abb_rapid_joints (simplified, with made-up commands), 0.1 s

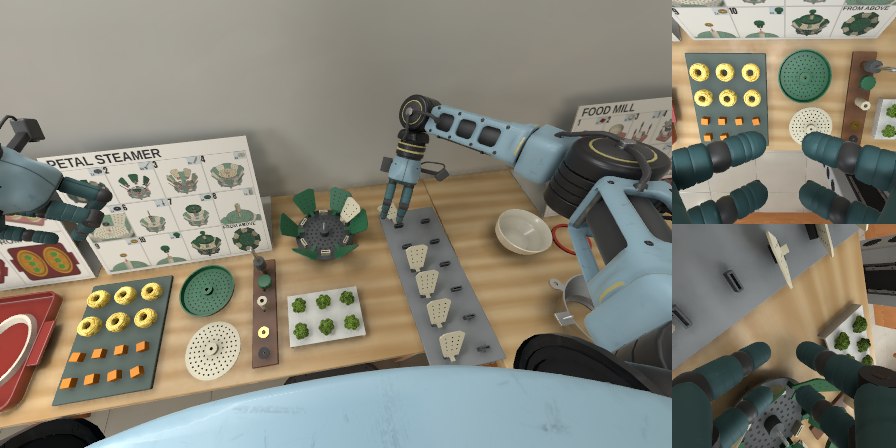R joints 76 38 -91 69 -68 96 56, 456 -198 131, -50 25 -83, -74 38 56, 17, tips 18 -17 131, 19 16 131, -19 16 131, -19 -17 131. L joints 101 82 -82 124 -78 105 -46, 368 322 322, 0 0 -100, 0 -100 0, 20, tips 19 18 109, 19 -18 109, -19 -18 109, -19 18 109. Torso joints 774. Base. Head -9 57. Camera 123 -10 640, 53 -8 -84, -15 -99 0
T_ROB_R: MoveAbsJ [76.4,38.3,-91.3,68.9,-68.4,95.7,56.3], v10, fine, tool0;
T_ROB_R: g_MoveTo 16.9;
T_ROB_R: Set_thumb [18.4,-16.7,131.3];
T_ROB_R: Set_index [18.6,16.4,131.2];
T_ROB_R: Set_middle [-18.6,16.5,131.3];
T_ROB_R: Set_ring [-18.6,-16.5,131.0];
T_ROB_L: MoveAbsJ [101.3,81.9,-81.9,123.9,-77.7,105.0,-46.3], v10, fine, tool0;
T_ROB_L: g_MoveTo 19.8;
T_ROB_L: Set_thumb [18.6,17.8,108.9];
T_ROB_L: Set_index [18.6,-18.1,109.2];
T_ROB_L: Set_middle [-18.6,-18.1,109.2];
T_ROB_L: Set_ring [-18.6,17.7,109.2];
Set_torso [773.9];
Set_base [0.0,0.0,0.0];
Set_head [-8.7,57.2];

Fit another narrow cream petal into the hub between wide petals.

T_ROB_R: MoveAbsJ [77.1,41.0,-92.8,74.3,-71.6,99.4,47.7], v300, fine, tool0;
T_ROB_R: g_MoveTo 16.6;
T_ROB_R: Set_thumb [18.4,-16.8,131.3];
T_ROB_R: Set_index [18.6,16.5,131.6];
T_ROB_R: Set_middle [-18.6,16.6,131.2];
T_ROB_R: Set_ring [-18.6,-16.4,131.8];
T_ROB_L: Set_thumb [18.6,18.0,109.0];
T_ROB_L: Set_index [18.6,-18.4,109.3];
T_ROB_L: Set_middle [-18.6,-18.4,109.3];
T_ROB_L: Set_ring [-18.6,18.2,109.6];
Set_base [-0.1,0.2,0.0];
Set_head [-8.6,57.2];
